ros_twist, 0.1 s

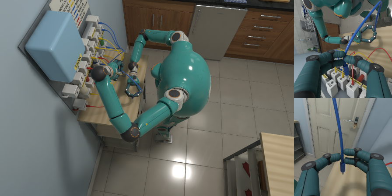R 293 137 988, -18 96 -19, 94 23 25, 5, tips 0 -13 130, 12 9 131, -12 9 131. L 351 132 1278, -15 -69 -71, 15 70 -70, 0, tips 0 11 130, 12 -4 131, -12 -5 131. Base. Camera 104 743 2109, 7 -48 -88, -99 -15 0

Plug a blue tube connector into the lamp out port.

right_twist: {linear: {x: 0.000, y: 0.000, z: 0.000}, angular: {x: 0.00, y: 0.00, z: 0.00}}
right_gripper: {position: 0.000}
right_thumb: {thumb_x: 0.000, thumb_y: 0.013, thumb_z: 0.002}
right_index: {index_x: 0.000, index_y: -0.022, index_z: 0.002}
right_middle: {middle_x: 0.000, middle_y: -0.013, middle_z: 0.001}
left_twist: {linear: {x: 0.000, y: 0.000, z: 0.000}, angular: {x: 0.00, y: 0.00, z: 0.00}}
left_gripper: {position: 0.000}
left_thumb: {thumb_x: 0.000, thumb_y: 0.000, thumb_z: 0.000}
left_index: {index_x: 0.000, index_y: 0.000, index_z: 0.000}
left_middle: {middle_x: 0.000, middle_y: 0.000, middle_z: 0.000}
cmd_vel: {linear: {x: 0.000, y: 0.000}, angular: {z: 0.00}}
